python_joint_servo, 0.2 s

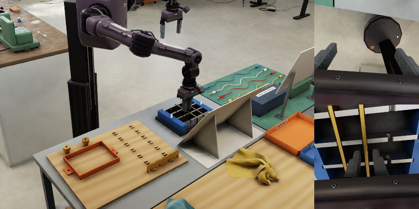R joints 86 27 -109 77 -68 1 -4, 538 -153 69, 0 0 -100, -57 -82 0, 22. L joints 142 22 -111 114 -70 43 151, 387 49 378, 0 1 -100, -51 -86 0, 110. Torso joints 843. Base. Camera 721 -1591 962, -20 83 -52, 97 26 5
right.servo_j([1.504, 0.470, -1.906, 1.342, -1.195, 0.019, -0.078])
right.gripper.move(0.022)
left.servo_j([2.472, 0.377, -1.938, 1.994, -1.218, 0.748, 2.631])
left.gripper.move(0.110)
torso.move(0.843)
base.move(0.000, 0.000, 0.000)

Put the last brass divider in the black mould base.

right.servo_j([1.582, 0.527, -1.920, 1.426, -1.226, 0.055, -0.088])
left.servo_j([2.477, 0.376, -1.936, 1.991, -1.221, 0.754, 2.629])
torso.move(0.840)
